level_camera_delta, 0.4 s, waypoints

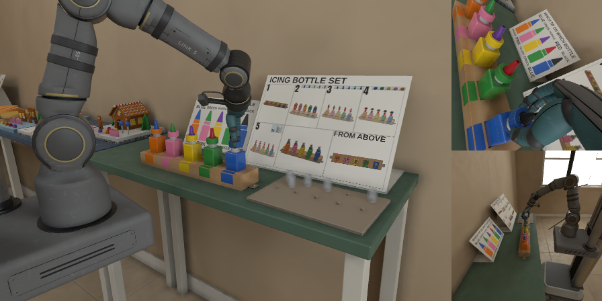R 15 215 825, 0 100 -1, 7 1 100, 26, tips 13 20 104, 20 58 105, 5 59 105. Base. Camera 329, -1 28 96, 100 4 0

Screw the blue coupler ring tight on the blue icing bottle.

R500501499500586500485t501515496i499494498m500493498 B500500500
